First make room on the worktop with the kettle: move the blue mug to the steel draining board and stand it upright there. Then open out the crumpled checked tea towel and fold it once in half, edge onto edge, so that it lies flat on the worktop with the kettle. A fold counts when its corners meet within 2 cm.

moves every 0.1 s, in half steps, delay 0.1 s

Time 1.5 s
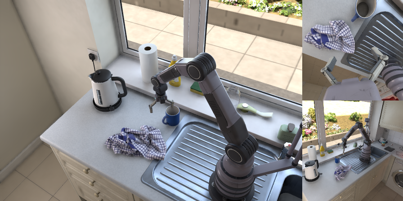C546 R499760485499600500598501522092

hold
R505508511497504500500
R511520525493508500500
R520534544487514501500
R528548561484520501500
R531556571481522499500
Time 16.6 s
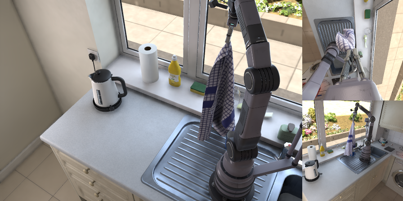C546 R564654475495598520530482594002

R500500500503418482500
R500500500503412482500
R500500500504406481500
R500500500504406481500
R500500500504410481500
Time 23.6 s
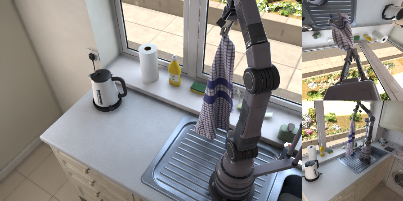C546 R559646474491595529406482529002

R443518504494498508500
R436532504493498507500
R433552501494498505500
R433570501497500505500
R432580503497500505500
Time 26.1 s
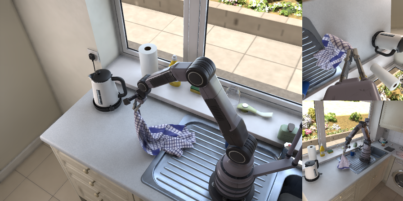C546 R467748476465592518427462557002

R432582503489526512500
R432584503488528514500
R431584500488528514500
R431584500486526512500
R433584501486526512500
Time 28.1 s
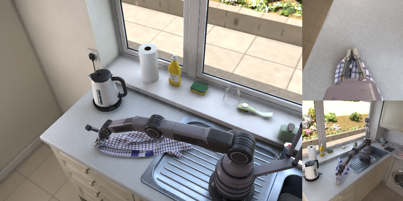C546 R408813477449584517497479598002

R499502502492514504524
R496504499491516506500
R490502500489518509500
R480502498488520516500
R472496498489520522508
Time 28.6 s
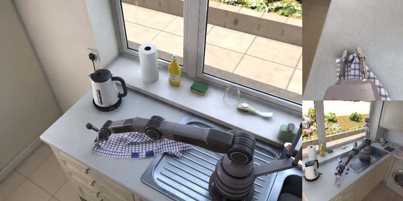C546 R406813477446582517512487598025

R484464498488518514500
R507432500487518498505
R536418501485518487500
R562426502484518481500
R588454501482520480500
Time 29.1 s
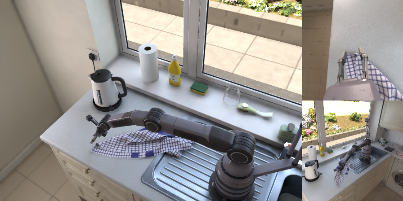C546 R409799477448584517530499595034

R604482498481522482500
R612494498481522482500
R613496499484520481500
R612496498485520480500
R613496499485522480504
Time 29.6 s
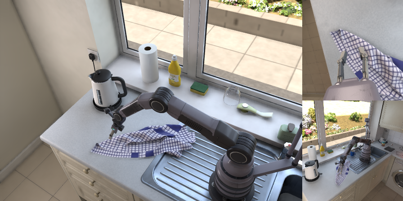C546 R437794477466593512549507587034

R613496499485524480500
R612496498487524481500
R612496498488522479497
R612496498489522477500
R609496499491522479500
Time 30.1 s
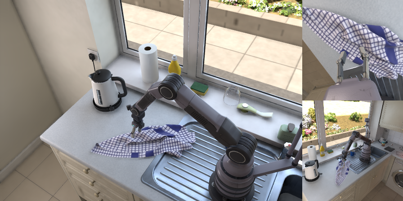C546 R467793477485599505567506574036

R603496500491522481500
R582496499493518485500
R556496498496512488500
R530498499
hold
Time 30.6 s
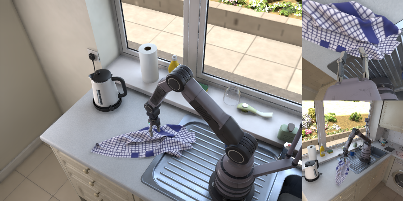C546 R489792476500600500579500561035

hold
hold
R498510496497496498503
R497520493495488494506
R497528490493482490500
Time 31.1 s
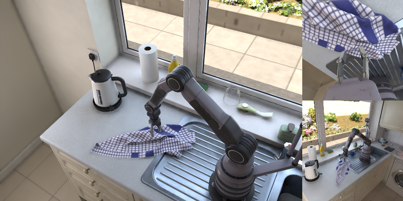C546 R490793476501600499577500563039

R495534487491478489504
R494538484488476489500
R496542485488476489500
R497550490491482491500
R497554493493490495500
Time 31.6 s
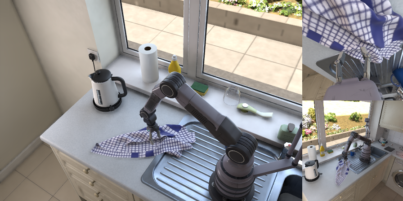C546 R488804472512599491563499578045

R500548497
R500538500500500500492
R499520502
R497504500500500500483
hold
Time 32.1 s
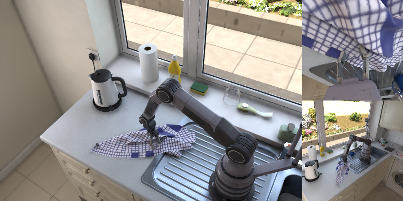C546 R488813472514598489560500580035

R500498500500500500490
R500498500502500501490
R499498502500500500490
R500500500500500500491
R503500500500500500486
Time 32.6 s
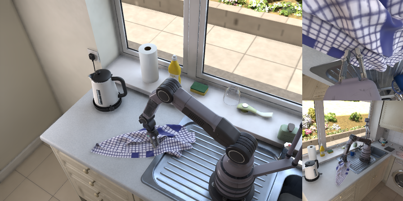C546 R488813472514598489560500580013

R500500500
hold
hold
R501500498
hold
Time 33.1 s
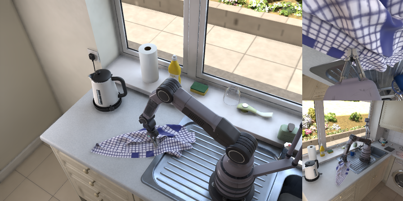C546 R488813472514598490560500580000

R499500502
hold
hold
hold
R501490498504496505514
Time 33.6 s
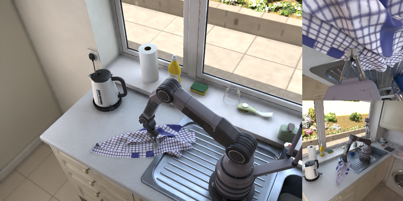C546 R488813472514598490560500580000

R503480495505492511500
R506470495510486514500
R506464495511484515515
R505468493510486514500
R505478496506486512500
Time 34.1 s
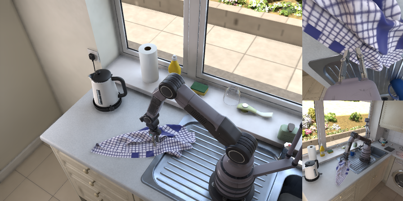C546 R489806471504600498552500586018

R503488500503470507500
R500496500502452501500
R500500500500436500500
R500500500498422499500
R500500500498414499500
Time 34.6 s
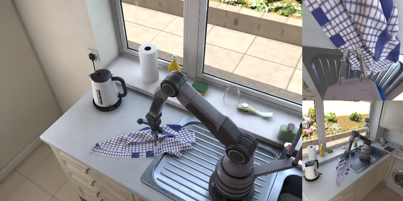C546 R490804471500600500512500599018

R500500500500410500500
R500502500500412500500
R500500500500418500500
R500500500500428500500
R500500500500442500500
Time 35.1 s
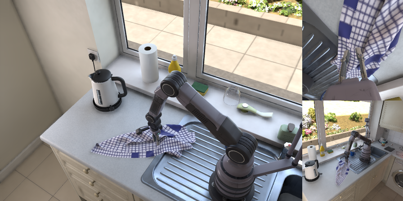C546 R490804471500600500437500578018

R500504500500462500500
R500504500500482500500
R500504500500494500500
hold
hold
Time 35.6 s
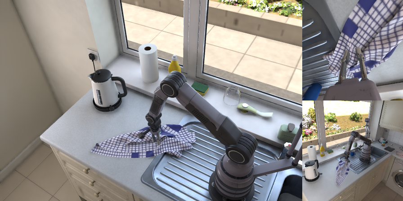C546 R490805471500600500420500560018

hold
R500500500500468500500
R500500500500436500500
R500500500500424500500
R499500502500428500512
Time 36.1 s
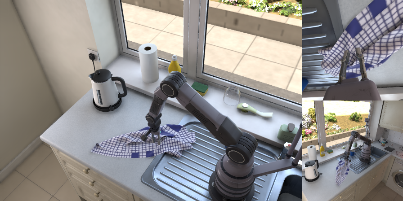C546 R490805471500600500406500534018

R499504509500448500500
R497512518500470500524
R497524522500480500500
R498532520500482500500
R500536514
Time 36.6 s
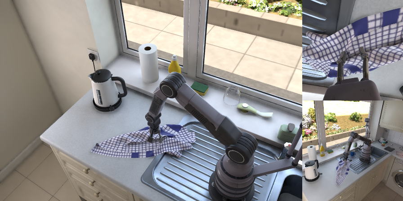C546 R489808474500600500400500496041

R499536504500498500491
R500522500
R500506497500500500483
R500498500
R500496500500500500490
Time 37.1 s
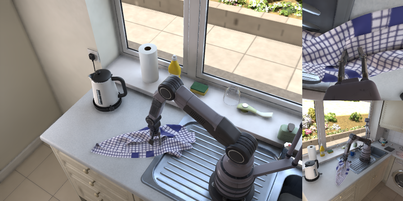C546 R489814475500600500400500493026

R500498500500500500490
R501500498500500500490
R500500500500500500492
R499500502500500500488
R500500500
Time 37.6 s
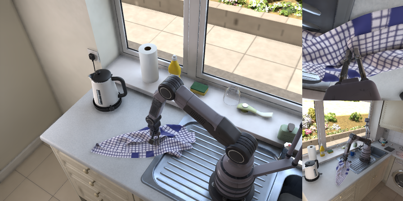C546 R489814475500600500400500493004

hold
hold
hold
hold
hold
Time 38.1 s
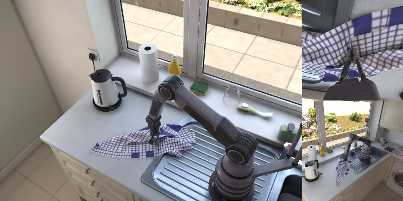C546 R489814475500600500400500493001

hold
R491482506500508500500
R481460513500516500500
R471436521500526500500
R463420525500532500500
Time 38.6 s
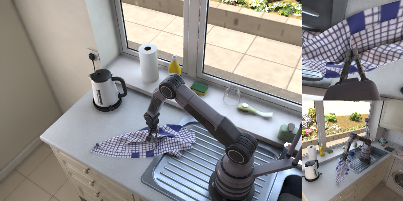C546 R486808477500600500400500502001

R459414527500536500500
R458414529500538500500
R459414530500538500500
R460416528500536500500
R460418528502536501500
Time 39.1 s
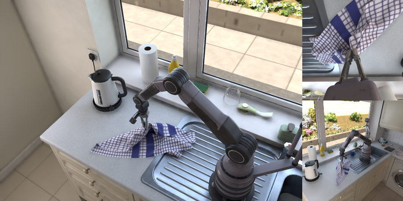C546 R475785485500600500406500535001

R461420527500536500500
R463422528500538500500
R464426526500538500500
R465428525500536500500
R465428525500536500500
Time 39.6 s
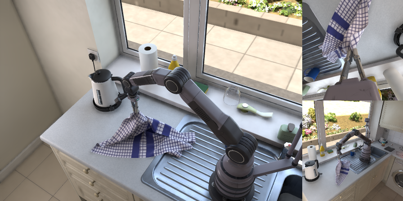C546 R465763492500600500424500565001

R467432526502536501500
R470446528502536501500
R481480533505536503500
R494514540507536507500
R500536544509534509500
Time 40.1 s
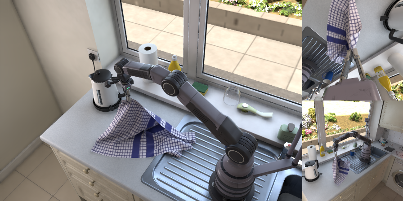C546 R458751500498600502450497587001

R505548545509534509500
R505550545509534511500
R505550545508532513500
R505550545508532513500
R506550546508534513500
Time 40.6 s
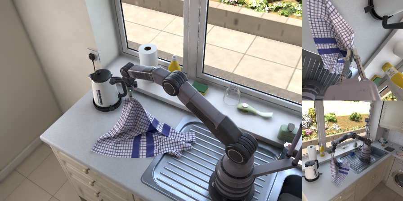C546 R459764512490599511481487597001

R506552546507534515500
R505554548507532515500
R505562548507532515500
R505568548506532516500
R505576548506532519500
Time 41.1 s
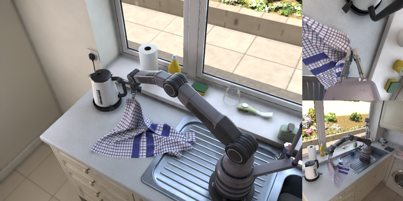C546 R460779525482596522514481597001

R505584548506530519500
R507588549506530519500
R507586549506530519500
R505580545503526517500
R504572540501522516500
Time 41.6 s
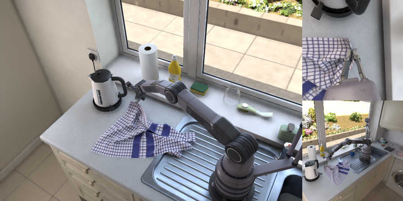C546 R462802539474591532544482588001

R504556530500516510500
R502538521499510504500
R500520510
R500508503
hold
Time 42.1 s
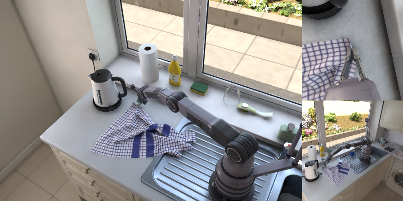C546 R462813545472589535554485583001

hold
R500500500500500500514
R502500501500500500522
R504500508
R506496512502500501520
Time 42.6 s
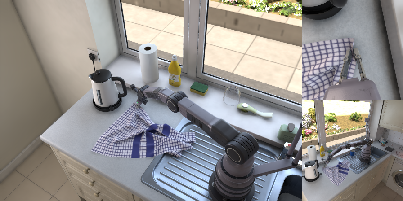C546 R463813545472589535554485583011

R506482512
R506460509502500501512
R505436493498502499500
R507422473493506500500
R534444453486514500500
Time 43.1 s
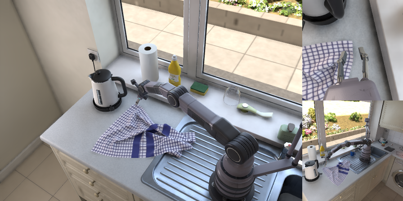C546 R464803546472589535555485582035

R564476440478522499500
R578494438476526500500
R583500439477528498500
R583504439477528498500
R583504439476528495500
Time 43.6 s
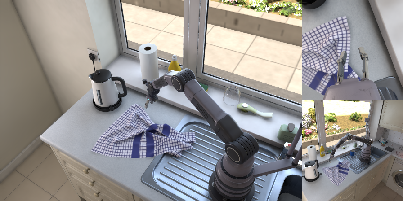C546 R482798530478595523572500570035

R583504439476528495500
R582504440479528495500
R582502440477530494500
R582502440479530492500
R582502440480528491500
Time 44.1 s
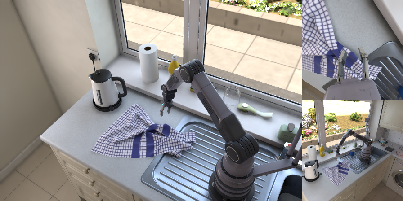C546 R505798513487599507588509546035

R583504439480528491500
R583502439481530492500
R580502439483530490500
R578502442482528487500
R574502447484526488500
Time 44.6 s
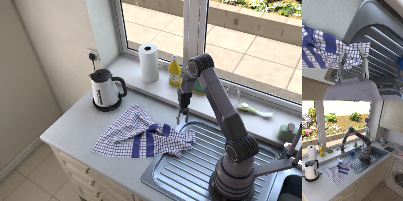C546 R527799497495600492598506519035

R557502457487520491500
R539502469490514493500
R520504485
R506506495498502499500
R501506498
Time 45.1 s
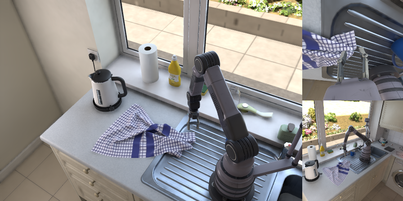C546 R539800488500599484600501505035

hold
hold
hold
R495522507503506500500
R490544510504512498500
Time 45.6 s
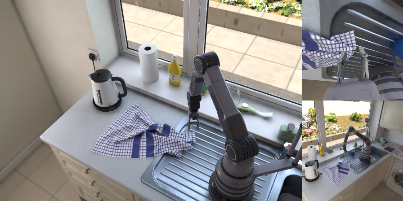C546 R539801488500599484600501504035

R490560510503512500500
R491566509503508500500
R497560505
R499546502500502500490
R500526503
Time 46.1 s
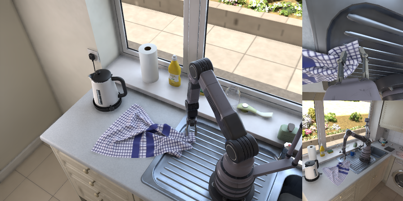C546 R537817490500599486600500497035

R500508503500500500482
R501508498
R501508496500500500490
R501510496498500499491
R501510498498500499492
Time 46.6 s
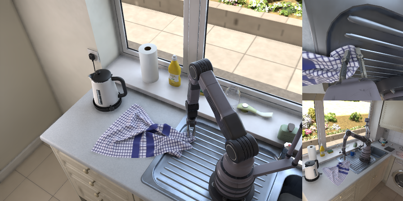C546 R537817491499599487600501496015

R502510497498500499493
hold
hold
R500508497
R501506496
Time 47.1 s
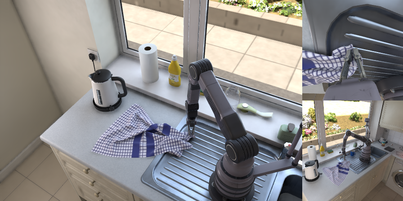C546 R537817491499599486600500496004

hold
R501504496
hold
hold
R504486501501508498500
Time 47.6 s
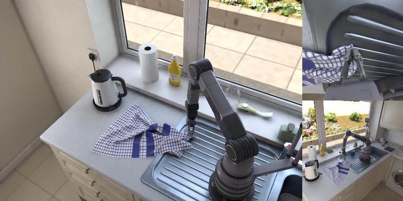C546 R537817491499599486600500496004

R507466505502518497500
R508444513502526497495
R510428517503532495500
R510420517503536495500
R511418515505538496500
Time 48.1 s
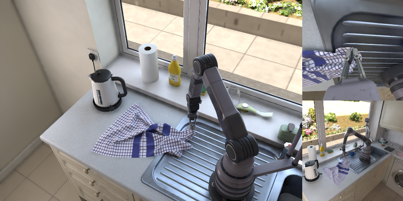C546 R539804494500599489597497475001

R512418518505538496500
R512420518505538496500
R512420518505538496500
R510420517505538496500
R510420517504538498500
